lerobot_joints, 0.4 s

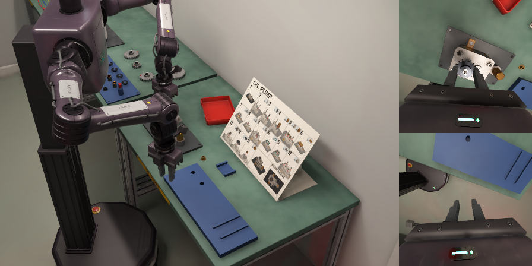R joints 103 78 -117 119 -76 -4 75, 373 -346 171, 0 1 -100, 82 -58 0, 29. L joints 89 37 -116 121 -68 -14 38, 338 128 110, 0 0 -100, 72 -69 0, 37. Torso joints 895. Base. Camera 490 -1447 1256, 0 77 -63, 100 0 0
{"right_j1.pos": 103.0, "right_j2.pos": 78.2, "right_j3.pos": -116.8, "right_j4.pos": 118.8, "right_j5.pos": -76.0, "right_j6.pos": -4.4, "right_j7.pos": 74.6, "right_grip.pos": 27, "left_j1.pos": 89.2, "left_j2.pos": 37.3, "left_j3.pos": -115.8, "left_j4.pos": 121.4, "left_j5.pos": -67.6, "left_j6.pos": -14.2, "left_j7.pos": 37.7, "left_grip.pos": 34, "t1.pos": 895.0, "forward.pos": 0.0, "left.pos": 0.0, "turn_left.pos": 0.0}

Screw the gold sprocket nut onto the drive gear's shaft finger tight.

{"right_j1.pos": 103.0, "right_j2.pos": 78.2, "right_j3.pos": -116.8, "right_j4.pos": 118.9, "right_j5.pos": -76.0, "right_j6.pos": -4.4, "right_j7.pos": 74.6, "right_grip.pos": 27, "left_j1.pos": 90.1, "left_j2.pos": 37.6, "left_j3.pos": -115.1, "left_j4.pos": 122.3, "left_j5.pos": -68.6, "left_j6.pos": -13.3, "left_j7.pos": 38.4, "left_grip.pos": 38, "t1.pos": 895.0, "forward.pos": 0.0, "left.pos": -0.2, "turn_left.pos": 0.0}
